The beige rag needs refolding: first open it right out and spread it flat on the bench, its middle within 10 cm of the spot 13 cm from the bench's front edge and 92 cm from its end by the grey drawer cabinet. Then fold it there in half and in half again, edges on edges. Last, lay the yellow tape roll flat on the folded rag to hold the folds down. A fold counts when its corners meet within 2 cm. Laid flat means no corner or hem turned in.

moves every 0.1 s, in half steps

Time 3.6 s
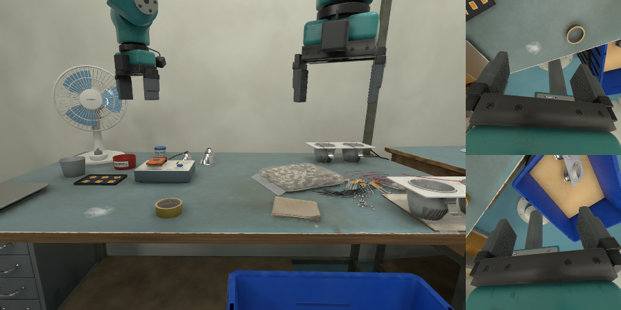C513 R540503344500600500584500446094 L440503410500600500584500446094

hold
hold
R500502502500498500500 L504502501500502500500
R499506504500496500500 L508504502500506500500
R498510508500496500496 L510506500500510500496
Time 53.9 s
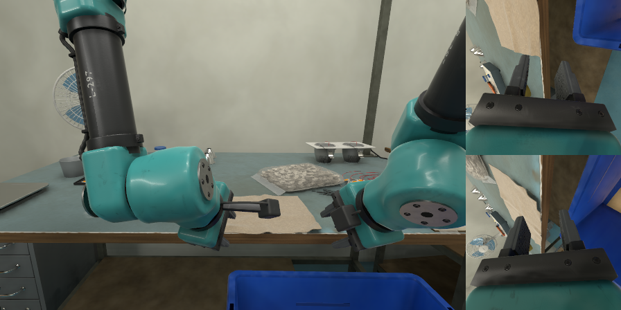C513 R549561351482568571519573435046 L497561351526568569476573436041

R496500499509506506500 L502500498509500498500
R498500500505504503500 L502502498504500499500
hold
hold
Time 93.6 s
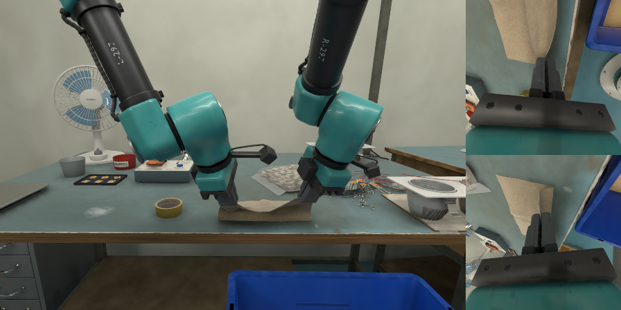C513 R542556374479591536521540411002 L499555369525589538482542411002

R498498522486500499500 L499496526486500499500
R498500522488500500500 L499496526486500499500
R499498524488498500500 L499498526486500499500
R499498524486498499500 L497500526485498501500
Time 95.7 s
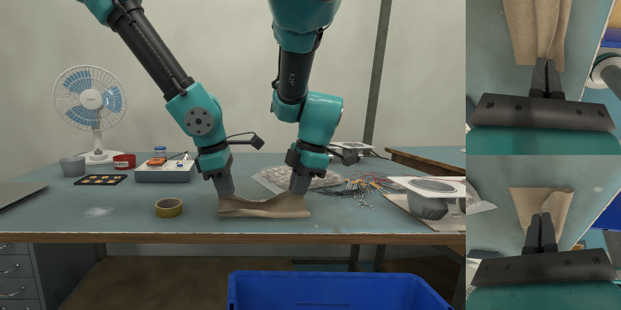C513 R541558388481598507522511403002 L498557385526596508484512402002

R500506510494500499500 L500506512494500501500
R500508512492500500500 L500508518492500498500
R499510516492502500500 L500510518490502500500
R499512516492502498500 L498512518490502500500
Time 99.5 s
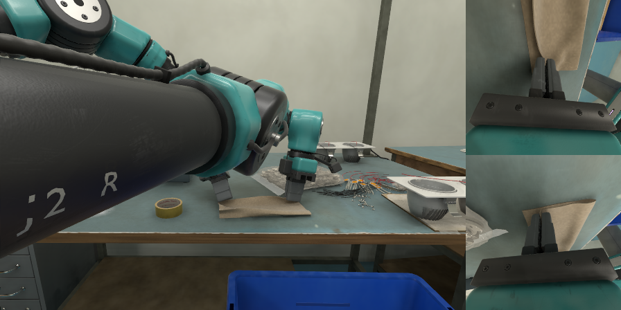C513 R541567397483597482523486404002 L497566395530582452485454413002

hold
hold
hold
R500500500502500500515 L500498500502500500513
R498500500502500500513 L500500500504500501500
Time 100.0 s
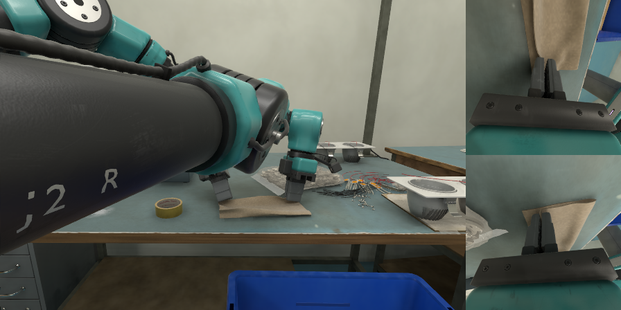C513 R541567397483597482523486404002 L497566395530582452485454412003

R498498500504500501500 L500500498508500502500
R496502499504500501500 L500500498512500500500
R498500500506500501500 L500498498514500501500
R498500502506500501500 L500500500516500501500
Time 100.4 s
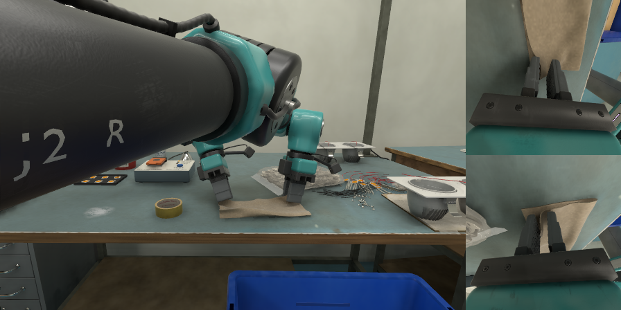C513 R540567397482597485523489403015 L497566395530586459485461409015

R498500502506500499500 L500500500518500502500
R497500504506500499500 L500500502520500502500
R499500506506500501500 L501502504522500502500
R500500508506500501500 L501504506524500501500
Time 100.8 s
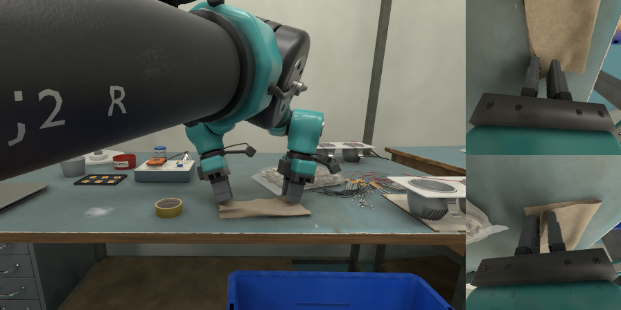C513 R540568398482598489523494403015 L497567396528592472485475404015

R500500510508500500500 L499504506524500501500
R500500510508500500500 L498504508520498502500
R500500510506500501500 L500502508514498503500
R502502511506500501500 L498500508508500502500
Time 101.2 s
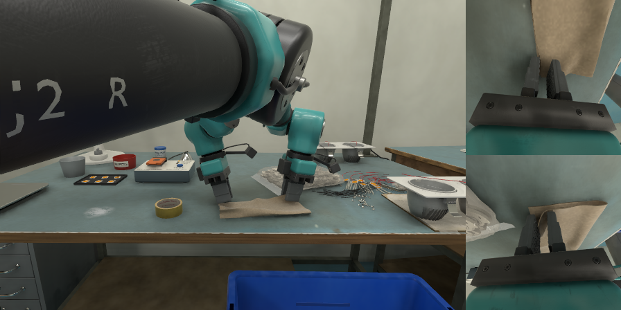C513 R540567400482598495523499403015 L497567397527595486486489402015

R500502510506500501500 L498500508
R500498512506500501500 L498500512504500501500
R499500514508500500500 L500500512
R499500514508500500500 L500500512504500499500
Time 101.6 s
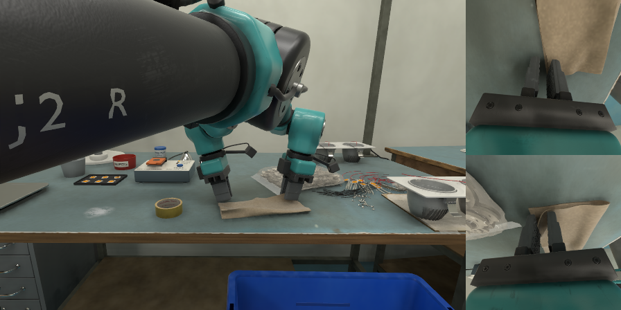C513 R540568403481598500523504403015 L496567400527596488486492401015

R499500514506500501500 L500500512
R499500514506500501500 L500500512502500500500
R500502510 L500500510502500500500
R501500506 L499500506502500500500
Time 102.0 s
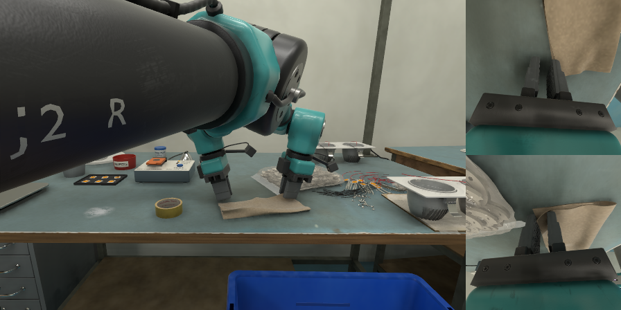C513 R540568405481598504523508403015 L496567402527596490486494401015

hold
hold
hold
R500498500 L502498502
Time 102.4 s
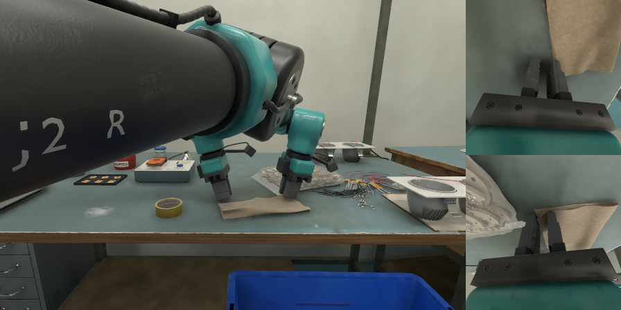C513 R540568406481598503523508403015 L496567402527596491486494401015

R500492502 L502494502
R500484502 L502488502
R500478502 L503482505
R500472502 L503476507
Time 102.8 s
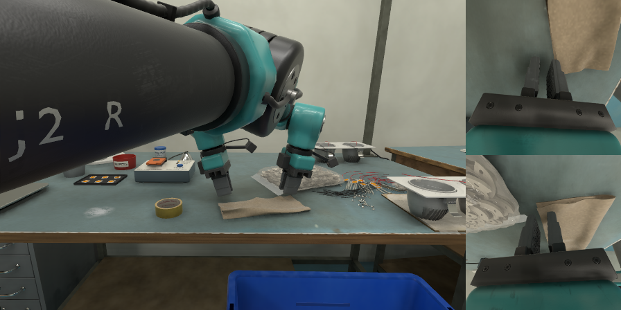C513 R540564406481598503523508403015 L497564403527596491486494401015

R500470502502498500500 L499472506500500500507
R500476502502488498500 L497468505
R498484500501480496500 L493470503500498502509
R498488500501472496500 L485470501501496504500
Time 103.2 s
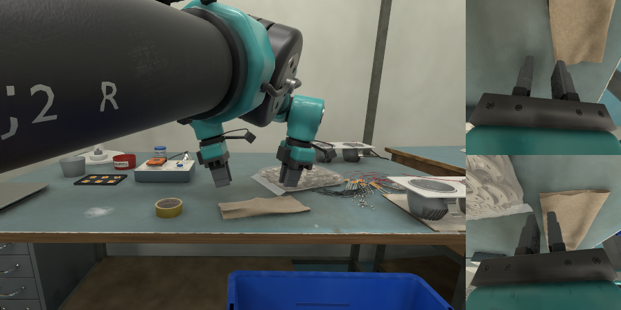C513 R539560406482598503531509405015 L496558404527596491487494401029

R501488496503468496504 L478470500502496509508
R501492494503468496500 L466474495502496509500
R501488494503468496500 L456472493502496509507
R502492492501466496500 L449474492502494509500
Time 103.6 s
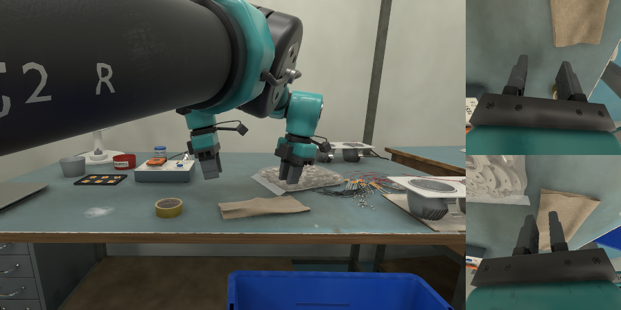C513 R539557406484599501553509416019 L489552403521598494490496401044

R502492490503466495500 L443476489502494509508
R502492490503468495500 L440478486502496509500
R502490488503468496504 L440480486500496508508
R501494486501468496500 L442482486500494508500
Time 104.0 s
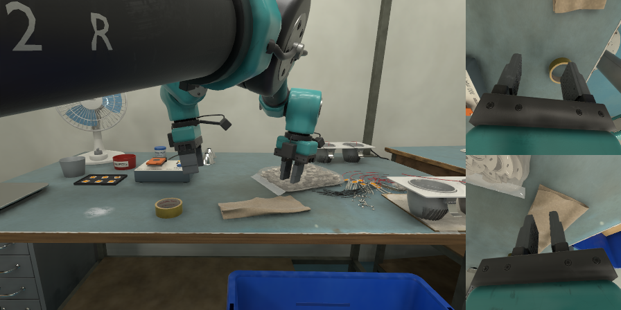C513 R540555403488599499575509434023 L475547400515599496495496400060

R501492486503468495500 L444484487502494509505
R499496484503466496500 L446486485502496509500
R502494482503466496500 L448488486500496508506
R502494482501468496500 L447488487501496506500
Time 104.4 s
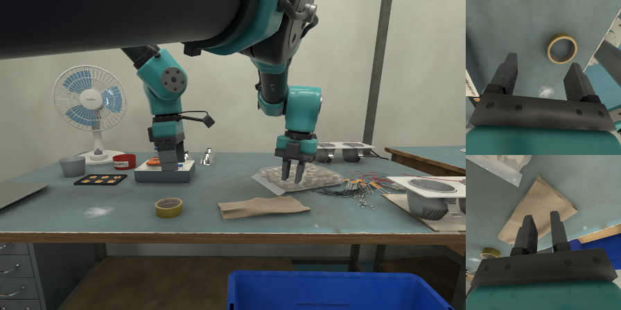C513 R540554399491600498589507455023 L463544397509600498499498400071

R502494480501468496503 L450488486501498506505
R502496478503468495500 L448488484501496506500
R503496476503468495500 L448490484501496506506
R501496476503468496500 L444492483501498504500
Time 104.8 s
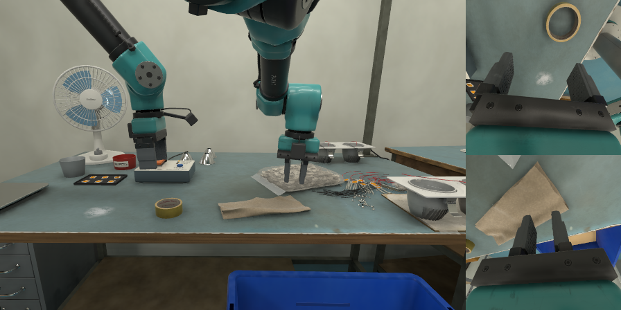C513 R541553394495600498598504479026 L451541394505600499501499400082

R501498476503468496500 L446492483501498504500
R501498474501468496500 L450494484501496506500
R504498472501468496500 L458496487501496506500
R501500474503472496500 L464498489501498504500
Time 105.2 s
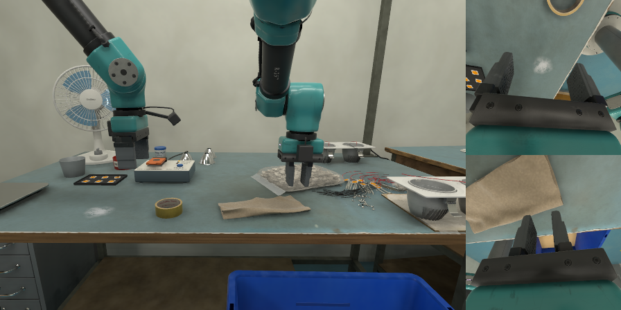C513 R541553389498600499600502500026 L442540391502600500503500400082

R502498478503480496504 L471498490502498502508
R501500486500486498500 L481500494
R500500492500492500500 L490500498500500502500
R499500496500496500500 L496500499
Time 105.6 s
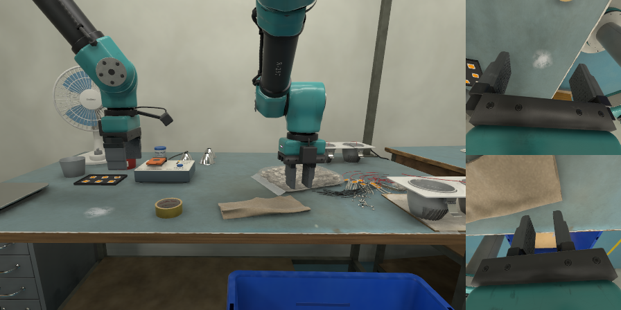C513 R541553386500600500599500512030 L437540389500600500504500400090

hold
hold
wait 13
R498502500
R496506501500498500500
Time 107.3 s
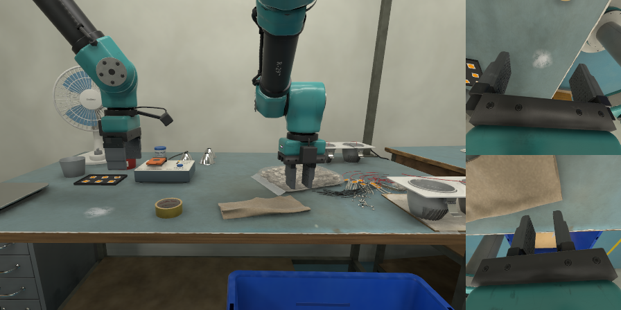C513 R541553386500600500599500513030 L437540389500600500504500400090

R492512500500496500500
R485518501500496500500
R482524500500494500500
R482528500500492500500
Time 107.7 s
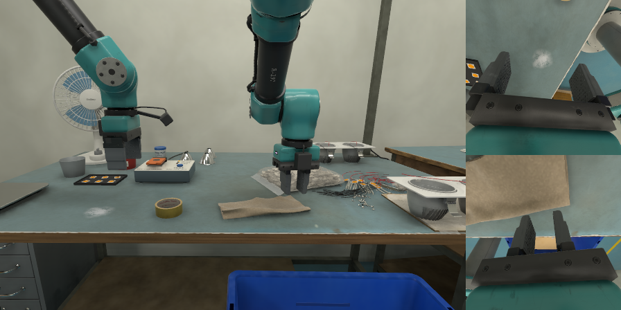C513 R538556386500600500599500516030 L437540389500600500504500400090

R486532499500492500500
R488534500500492500500
R494534499
R498532500500498500500
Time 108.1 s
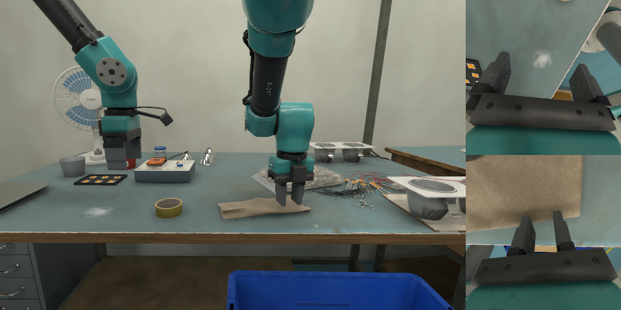C513 R535565386500600500598500521030 L437540389500600500504500400090

R502528500
R502522500
R502516500
R500508500
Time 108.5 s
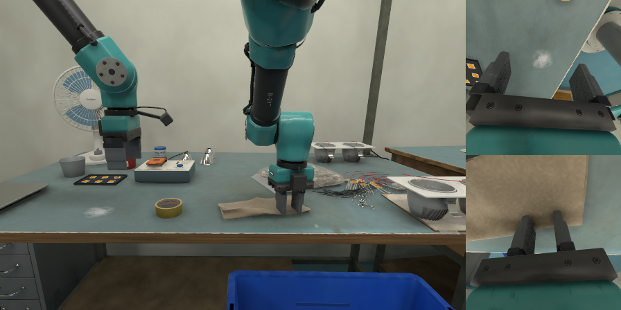C513 R536569386500600500598500521030 L437540389500600500504500400090

R498494500
R492480498
R484472499
R476472497
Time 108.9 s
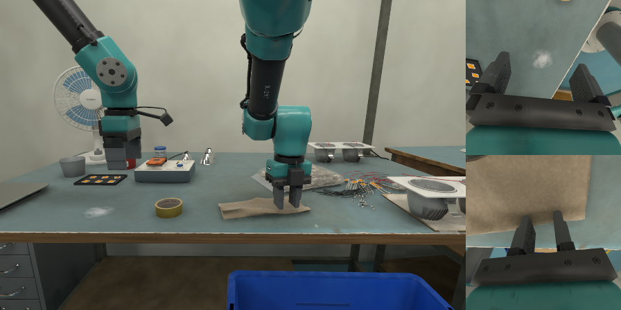C513 R533565385500600500598500521030 L437540389500600500504500400090

R466478495
R460486494
R458494494
R460500494
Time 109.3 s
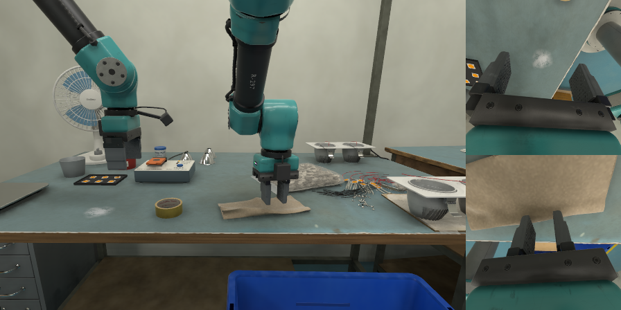C513 R525562384500600500598500521030 L437540389500600500504500400090

R464508495
R471516494
R482524496
R492526498
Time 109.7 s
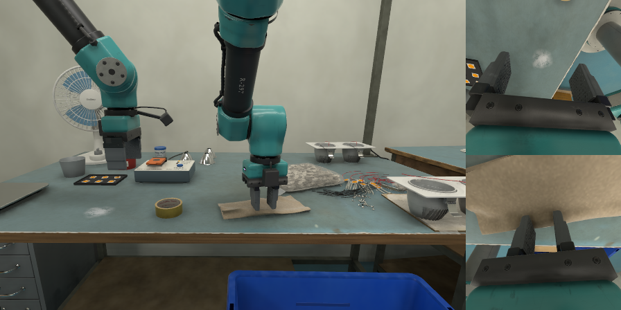C513 R520565383500600500598500521030 L437540389500600500504500400090

R496524499
R498516500
R498498500
R496482499
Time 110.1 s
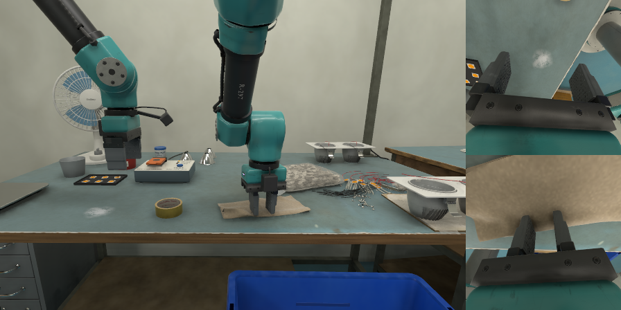C513 R519567383500600500598500521030 L437540389500600500504500400090

R486474497
R476474497
R466478497
R462486496
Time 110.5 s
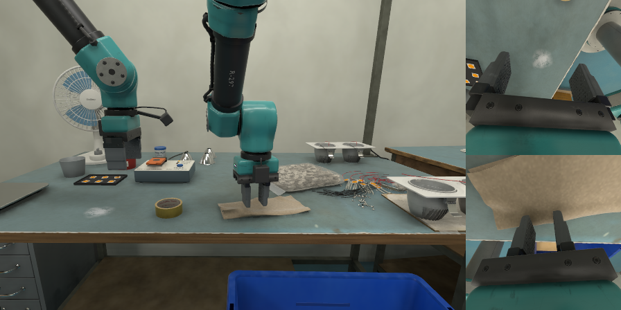C513 R513562382500600500598500521030 L437540389500600500504500400090

R460492494
R460498496
R464508495
R472516496
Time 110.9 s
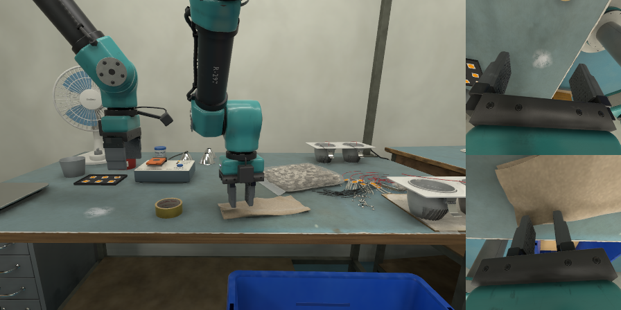C513 R506562382500600500598500521030 L437540389500600500504500400090

R482522498
R490526498
R496524499
R500516500
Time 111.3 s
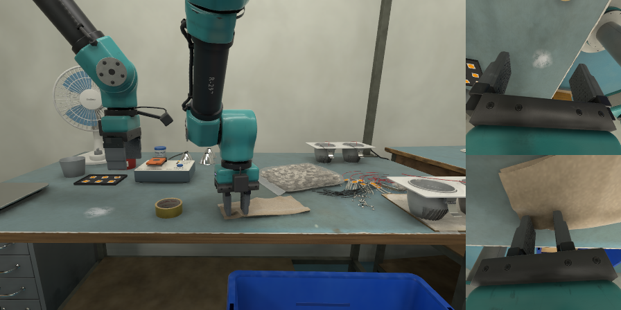C513 R503568381500600500598500521030 L437540389500600500504500400090

R502508500
R500504500
hold
hold
hold
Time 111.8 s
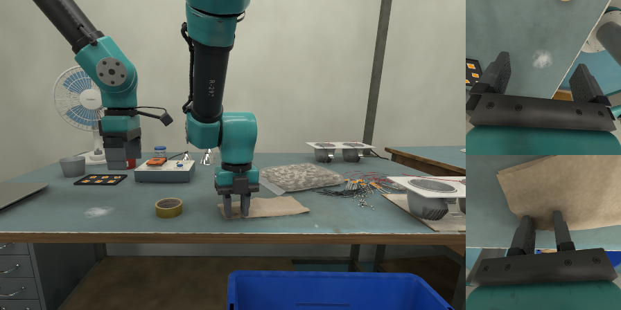C513 R503569381500600500598500521030 L437540389500600500504500400090

R500490500
R500480500
R497478505
R494482511500500500492
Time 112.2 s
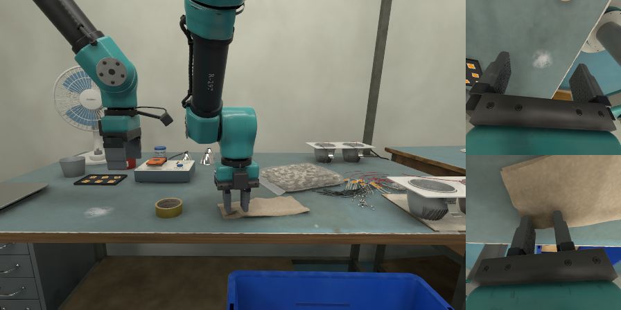C513 R503566382500600500598500521030 L437540389500600500504500400090

R488490518500500500494
R485496522
R485504524
R485510522
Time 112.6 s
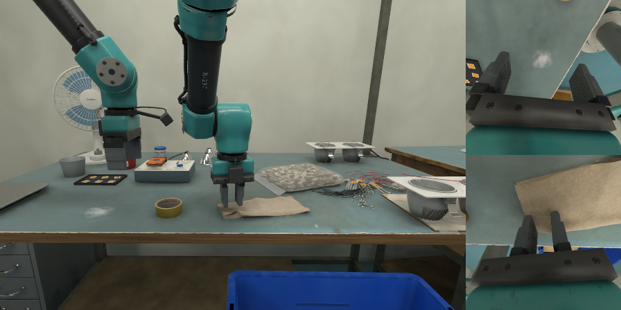C513 R500564386500600500598500521024 L437540389500600500504500400090

R489516514
R495518507
R500518502
R502514500
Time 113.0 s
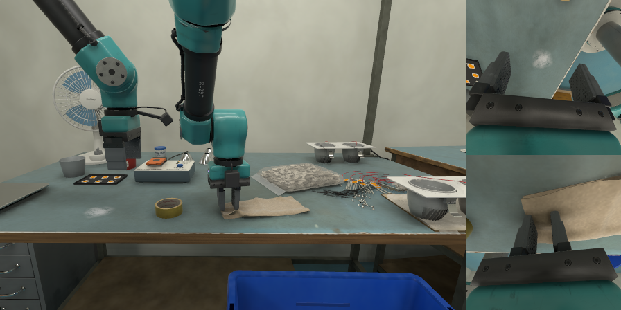C513 R499568388500600500598500522024 L437540389500600500504500400090

R502510500
R500506500
R500504500
R500504500500500500495
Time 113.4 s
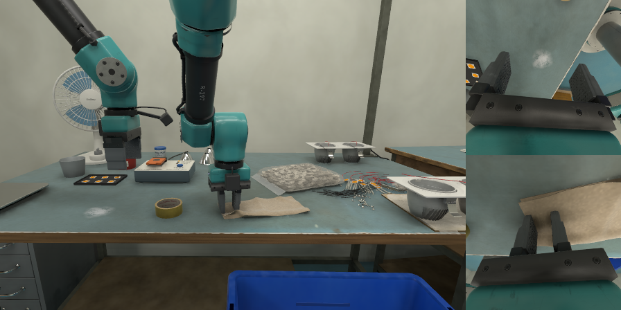C513 R499569388500600500598500522024 L437540389500600500504500400090

R502502500
R504502501500500500490
R504502501
R504502501500500500497
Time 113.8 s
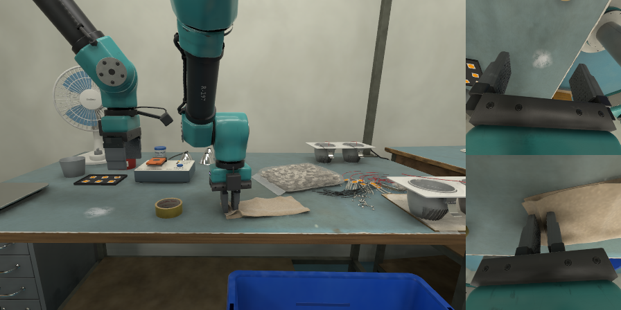C513 R499569388500600500598500521011 L437540389500600500504500400090

R504502501
R504502501
hold
hold
hold
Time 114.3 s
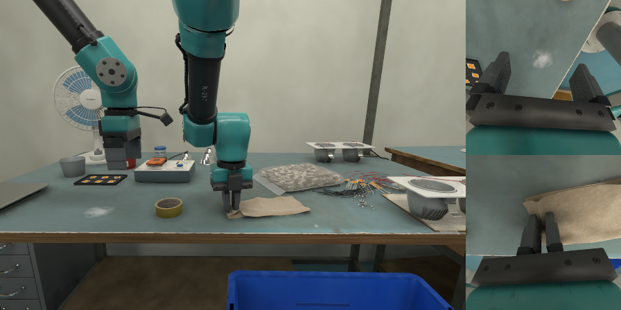C513 R500569388499600500598500521011 L437540389500600500504500400090

R502504500500500498497
R504504501500500498490
R504504501500500500500
R504504501
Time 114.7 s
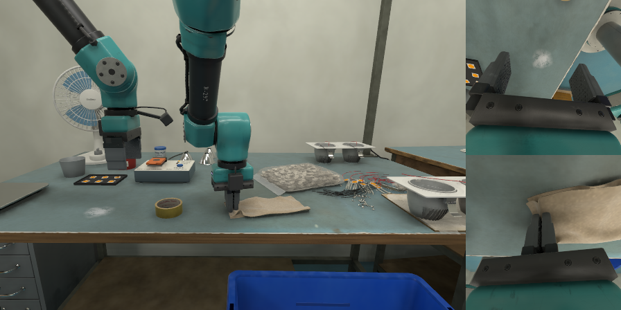C513 R501569389500600500598500521002 L437540389500600500504500400090

hold
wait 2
R500500500
R502496500
R502490500
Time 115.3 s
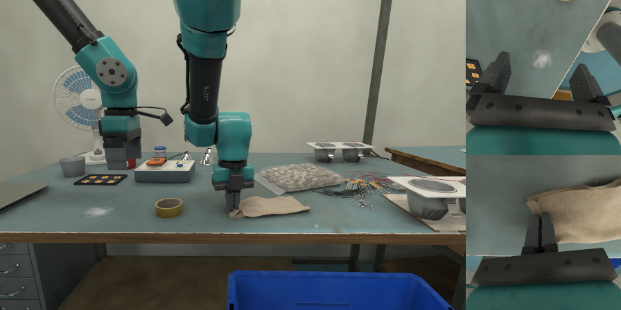C513 R501569389500600500598500521002 L437540389500600500504500400090

R504484501
R504482501
R504482501
R502486500
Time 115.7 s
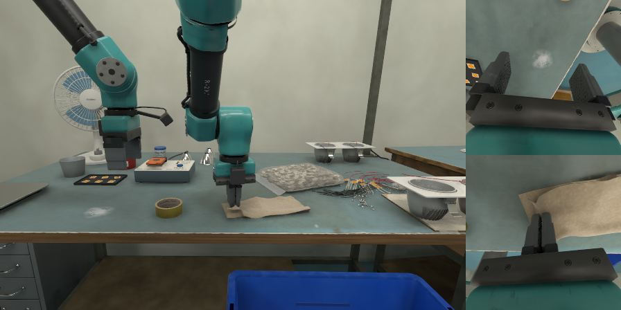C513 R502566389500600500598500521002 L437540389500600500504500400090

R502490500
hold
hold
hold
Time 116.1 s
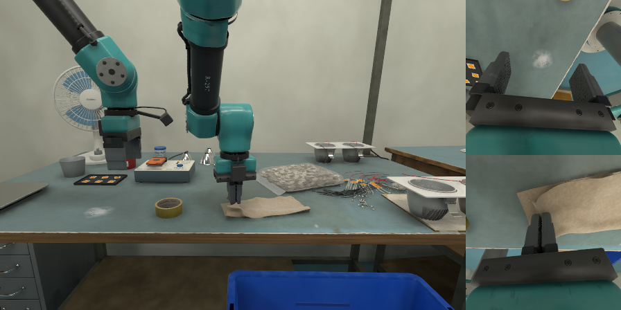C513 R502564389500600500598500521002 L437540389500600500504500400090

R498508500
R496514499
R496518499
R496516499
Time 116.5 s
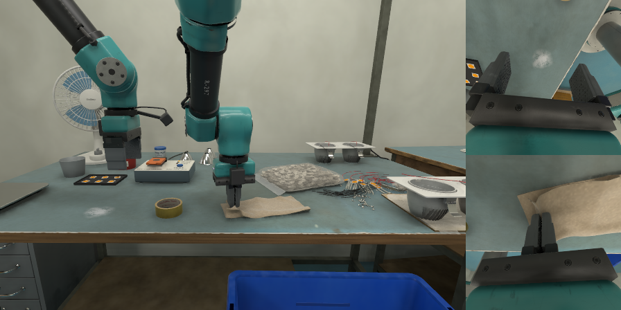C513 R502567389500600500598500521002 L437540389500600500504500400090

R496512499
R496508499500500500518
R496504499500500498500
R494500499501500496534
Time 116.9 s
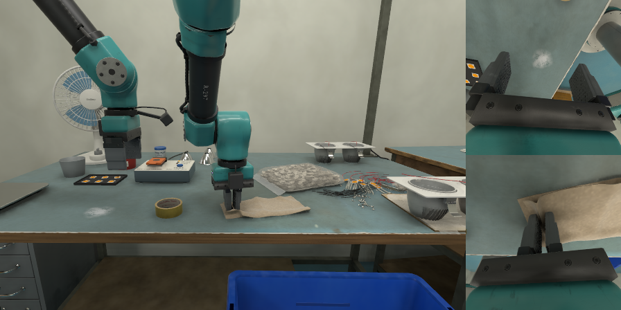C513 R501569389500600500598500521010 L437540389500600500504500400090

R494498499501500494500
R494498499502500492532
R498498500501500494500
R502500500501500496500
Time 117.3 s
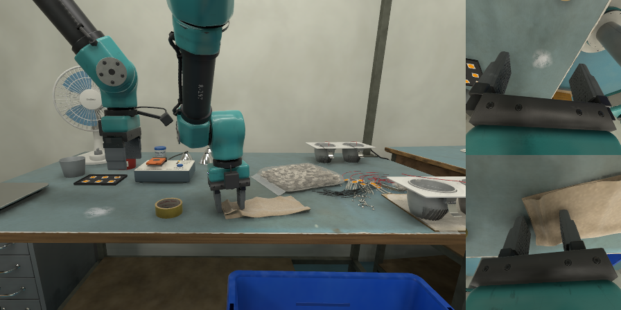C513 R500568388505600501598495521050 L437540389500600500504500400090

R502502500501500496500
R498506498
R498506498
R500506500
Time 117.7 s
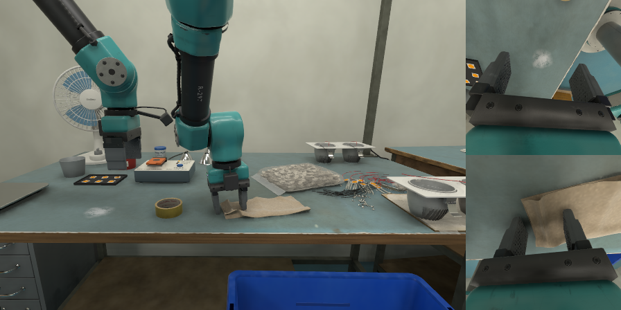C513 R500569388507600501597493521055 L437540389500600500504500400090

hold
hold
R504502501
R508502502
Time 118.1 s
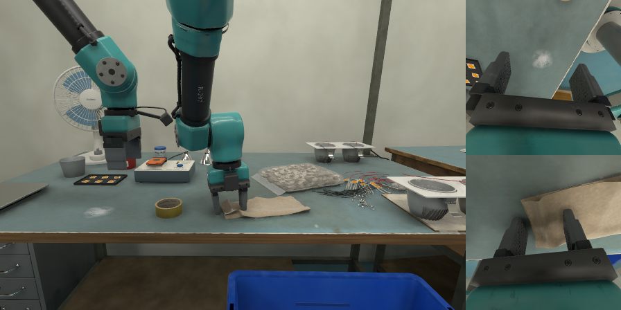C513 R500569388507600501597493522056 L437540389500600500504500400090

R510502502
R512502502
R513502505
R513502505
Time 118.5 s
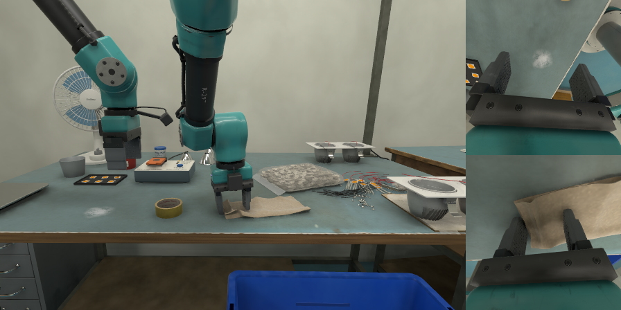C513 R502569389506600501597493522055 L437540389500600500504500400090

R512502502
R510502502
R510502502
R512502502
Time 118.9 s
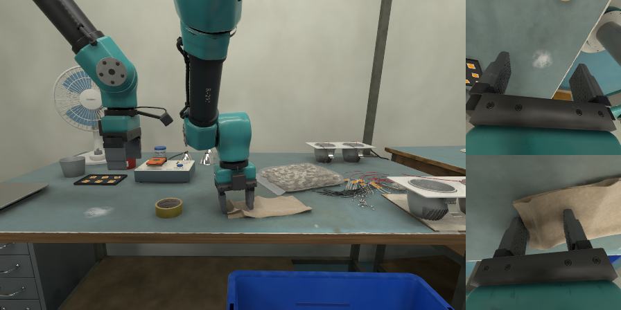C513 R504569389506600501597493522056 L437540389500600500504500400090

R510502502
R506502501
hold
hold
R504502501
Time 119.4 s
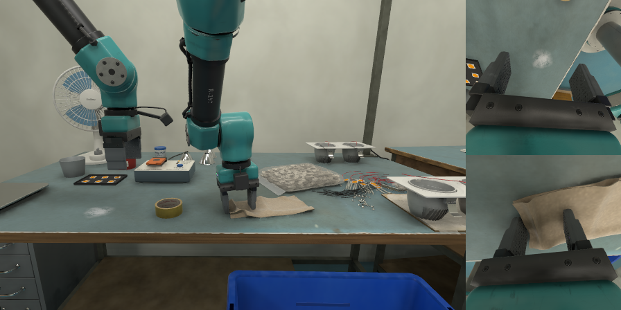C513 R505569389506600501597493522056 L437540389500600500504500400090

R506502501
R507500504
R507498504
R508496502
